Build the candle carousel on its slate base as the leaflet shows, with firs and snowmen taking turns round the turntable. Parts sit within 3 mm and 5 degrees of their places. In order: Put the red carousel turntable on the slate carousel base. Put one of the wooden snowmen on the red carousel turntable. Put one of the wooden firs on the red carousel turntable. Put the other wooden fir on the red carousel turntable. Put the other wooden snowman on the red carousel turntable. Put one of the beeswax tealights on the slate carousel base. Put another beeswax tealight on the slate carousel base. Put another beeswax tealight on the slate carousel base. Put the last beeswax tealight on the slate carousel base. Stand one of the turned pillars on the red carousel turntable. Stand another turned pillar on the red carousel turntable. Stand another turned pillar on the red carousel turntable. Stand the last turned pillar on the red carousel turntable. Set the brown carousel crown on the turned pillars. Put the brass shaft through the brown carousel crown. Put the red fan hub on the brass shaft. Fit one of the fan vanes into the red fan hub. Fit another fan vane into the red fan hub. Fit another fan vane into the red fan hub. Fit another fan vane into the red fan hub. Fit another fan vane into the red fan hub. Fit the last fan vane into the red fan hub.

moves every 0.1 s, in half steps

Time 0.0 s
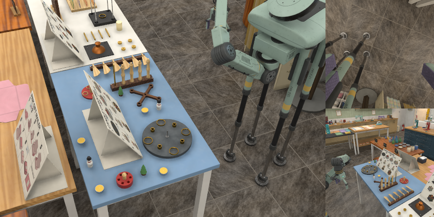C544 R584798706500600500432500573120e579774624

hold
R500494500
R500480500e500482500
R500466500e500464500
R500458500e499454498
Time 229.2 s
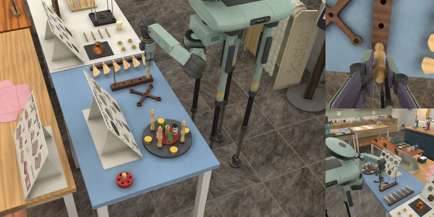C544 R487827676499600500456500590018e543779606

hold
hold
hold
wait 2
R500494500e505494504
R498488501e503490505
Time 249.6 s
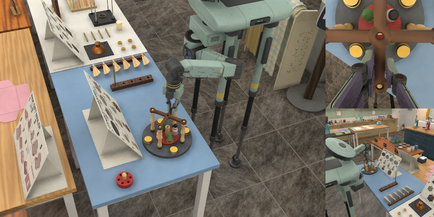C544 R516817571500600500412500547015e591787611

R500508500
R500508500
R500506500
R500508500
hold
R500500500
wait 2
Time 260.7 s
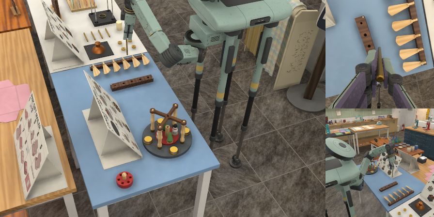C544 R460785679486599499497500600007e515773619

R525480524502536499500e506488506
R525480524500534500500e503488505
R524480523500532500500e503488508
R521480522500532500500e503488508
R519482519500528500500e502490506
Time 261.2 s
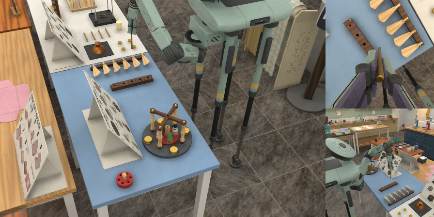C544 R467780685487599504527500596007e516770620

R514486515500522500500e500490504
R509490511499516498500e499492506
R504496507
hold
hold
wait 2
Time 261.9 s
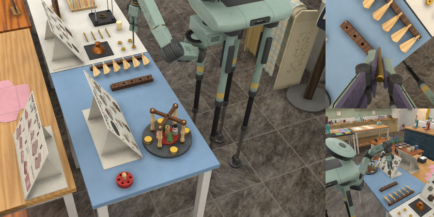C544 R468778687488599504535500594007e516769621

B500503500
B500507500
B500510500
B500513500
B501517500
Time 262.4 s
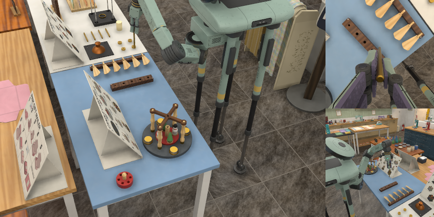C544 R470778683488599504535500594007e517769618

B501520500
B501523500
B500526500
B501529500
B501532500
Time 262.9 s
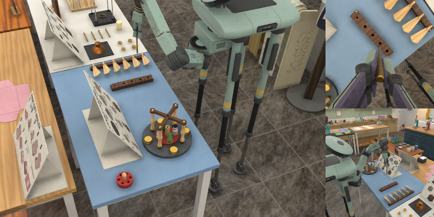C544 R474778670488599504535500594007e521769606

B501534500
B501536500
B501538500
B501540500
B501543500
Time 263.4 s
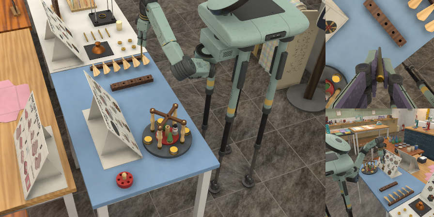C544 R481778651488599504535500594007e528769588

B501544500
B501546500
B501545501
B501546501
B501547500
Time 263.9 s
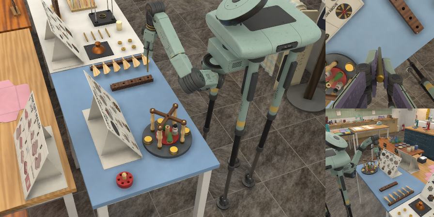C544 R489778629488599504535500594007e536769566

B501547500
B501547500
B501547500
B502547500
B502546500
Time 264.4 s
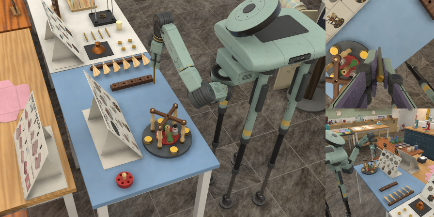C544 R497778606488599504535500594007e544769543

B501544500
B501543500
B501542500
B501540500
B501539500
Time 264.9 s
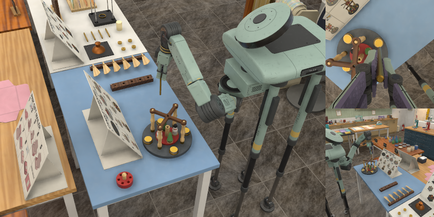C544 R504778587488599504535500594007e552769522

B501536500
B501533500
B501531500
B501528500
B500525500
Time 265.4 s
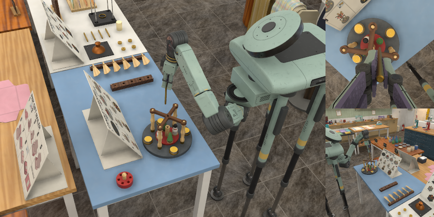C544 R510778571488599504535500594007e557769506

B500522500
B500519500
B501516500
B501513500
B500509500
